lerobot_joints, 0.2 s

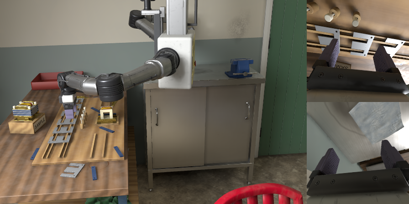R joints 115 29 69 119 67 86 29, 48 -623 282, 0 0 -100, 0 100 0, 94. L joints 83 66 -89 106 86 -86 54, 489 376 105, 0 -1 -100, -24 97 -1, 78. Torso joints 304. Base. Camera -167 1787 703, 16 -92 -35, -99 -16 -2
{"right_j1.pos": 115.3, "right_j2.pos": 28.8, "right_j3.pos": 69.2, "right_j4.pos": 119.1, "right_j5.pos": 67.0, "right_j6.pos": 86.0, "right_j7.pos": 28.8, "right_grip.pos": 100, "left_j1.pos": 83.3, "left_j2.pos": 65.8, "left_j3.pos": -88.6, "left_j4.pos": 105.9, "left_j5.pos": 86.3, "left_j6.pos": -85.9, "left_j7.pos": 54.2, "left_grip.pos": 83, "t1.pos": 304.1, "forward.pos": 0.0, "left.pos": 0.0, "turn_left.pos": 0.0}

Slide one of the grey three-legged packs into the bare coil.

{"right_j1.pos": 115.3, "right_j2.pos": 28.8, "right_j3.pos": 69.0, "right_j4.pos": 119.0, "right_j5.pos": 66.9, "right_j6.pos": 86.1, "right_j7.pos": 28.9, "right_grip.pos": 100, "left_j1.pos": 83.7, "left_j2.pos": 66.6, "left_j3.pos": -89.6, "left_j4.pos": 97.7, "left_j5.pos": 86.8, "left_j6.pos": -84.8, "left_j7.pos": 45.2, "left_grip.pos": 83, "t1.pos": 302.8, "forward.pos": -0.1, "left.pos": 0.0, "turn_left.pos": 0.0}
